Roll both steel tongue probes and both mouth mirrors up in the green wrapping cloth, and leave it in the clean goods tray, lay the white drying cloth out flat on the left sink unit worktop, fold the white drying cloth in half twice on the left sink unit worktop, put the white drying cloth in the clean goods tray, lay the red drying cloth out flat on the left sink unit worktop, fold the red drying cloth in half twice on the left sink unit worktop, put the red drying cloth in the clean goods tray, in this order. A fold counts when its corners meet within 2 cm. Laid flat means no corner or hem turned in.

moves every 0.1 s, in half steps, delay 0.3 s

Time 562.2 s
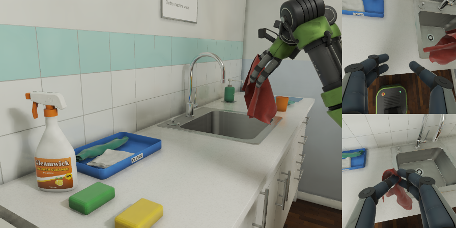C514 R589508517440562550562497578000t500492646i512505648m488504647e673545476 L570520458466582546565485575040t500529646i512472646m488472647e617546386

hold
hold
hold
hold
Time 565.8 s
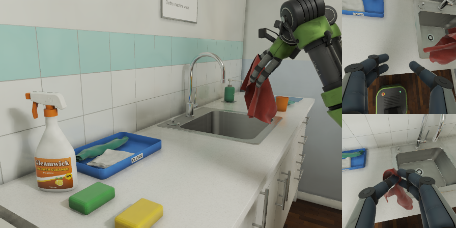C514 R589508517440562550562497578000t500492646i512505648m488504647e673545476 L570520458466582546565485575040t500529646i512472646m488472647e617546386

hold
hold
hold
hold
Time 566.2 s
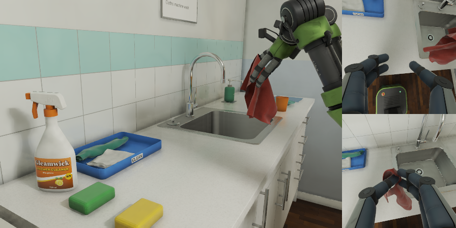C514 R589508517440562550562497578000t500492646i512505648m488504647e673545476 L570520458466582546565485575040t500529646i512472646m488472647e617546386

hold
R502498494 L498498503498498493500
R501498488 L493498509497496485500i500501500
R501498480 L485496519494492475500
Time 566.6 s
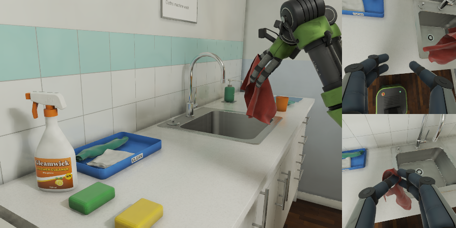C514 R589508517440562550562497578000t500492646i512505648m488504647e673545476 L570520458466582546565485575040t500529646i512472646m488472647e617546386

R499500476 L480496525493490467500t500499500i500500501m500501500
R500500472 L476496530493488461500i500501500
R500498472 L476496530492488458500
R501496470 L475496531491488457500m500501500
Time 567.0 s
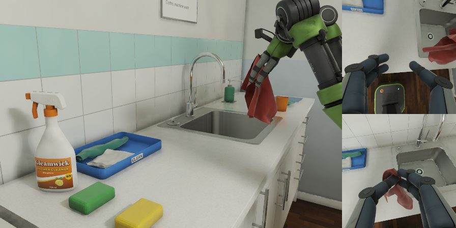C514 R589508515440562550562497578000t500492646i512505648m488504647e673545475 L569520460472586543561481577039t500529646i512473646m488472647e612543389

R499496469 L476496530491488457500t500499500
R501498470 L475496531491488457500i500501500
R501498470 L475496531491488460500
R499498469 L475496531491486460500t500499500m500501500
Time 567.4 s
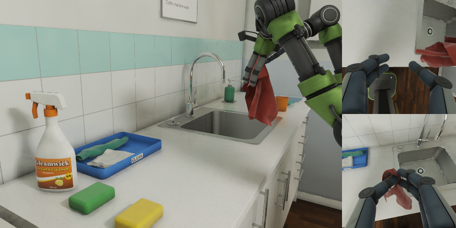C514 R589508511440562550562497578000t500492646i512505648m488504647e672546473 L565520465491592537550472582038t500528646i512473646m488473647e605537395

R501498470 L476498530491486457500
R501500470 L476498530491486457500i500501500m500501500
R501500470 L478498531491488457500
R500498472 L481500534492488458500
